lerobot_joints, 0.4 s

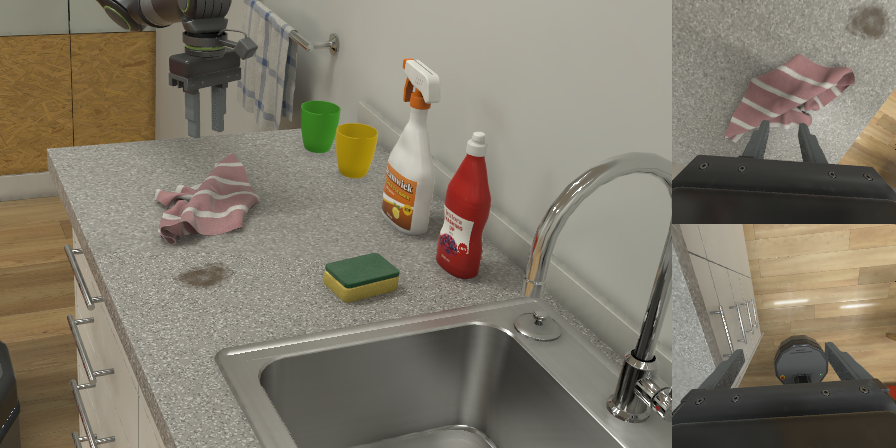R joints 69 -22 34 0 -99 34, 612 114 1051, 0 0 -100, 0 -100 0, 110. L joints 34 47 71 42 -104 17, 568 523 1044, 8 2 -100, 39 -92 2, 39. Torso joints 854. Camera 1968 66 1643, -79 40 -46, 41 91 9
{"right_j1.pos": 69.3, "right_j2.pos": -22.3, "right_j3.pos": 34.3, "right_j4.pos": -0.4, "right_j5.pos": -99.2, "right_j6.pos": 33.8, "right_grip.pos": 100, "left_j1.pos": 33.5, "left_j2.pos": 46.6, "left_j3.pos": 70.9, "left_j4.pos": 42.0, "left_j5.pos": -104.1, "left_j6.pos": 17.1, "left_grip.pos": 36, "t1.pos": 854.5}

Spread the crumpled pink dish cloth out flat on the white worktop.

{"right_j1.pos": 69.2, "right_j2.pos": -22.3, "right_j3.pos": 34.4, "right_j4.pos": -0.4, "right_j5.pos": -99.2, "right_j6.pos": 33.8, "right_grip.pos": 100, "left_j1.pos": 35.4, "left_j2.pos": 43.9, "left_j3.pos": 60.6, "left_j4.pos": 39.5, "left_j5.pos": -86.1, "left_j6.pos": -0.4, "left_grip.pos": 35, "t1.pos": 854.5}
